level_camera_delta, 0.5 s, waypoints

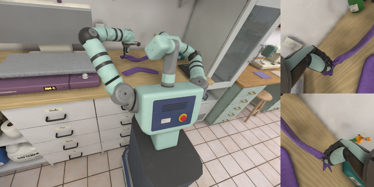R 143 443 991, 0 100 1, -28 -1 96, 1, tips 13 33 104, 17 47 105, 3 45 105. L -57 443 934, 0 100 1, 28 1 -96, 2, tips 13 -29 105, 18 -44 105, 4 -44 105. Base. Camera 1133, 8 66 75, 99 -13 0

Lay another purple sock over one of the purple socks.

R519534428499500499499t500503499i500497499m500498499 L520535428499500500498t500497499i500502500m500502499
